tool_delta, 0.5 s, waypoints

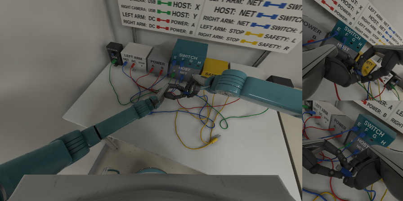R 181 451 360, -26 97 3, 5 -2 100, 15, tips 15 28 124, 25 60 127, 6 56 126. L 155 454 358, 99 15 -4, -6 11 -99, 9, tips 15 -34 124, 25 -58 126, 5 -57 124. Base. Head 0 55. Camera 547, 0 82 57, 100 0 0

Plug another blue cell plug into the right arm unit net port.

R501498501501500501485t502526491i496483494m499487493 L501499500499500499491t503475490i496515494m500509496 B500500500 E501500
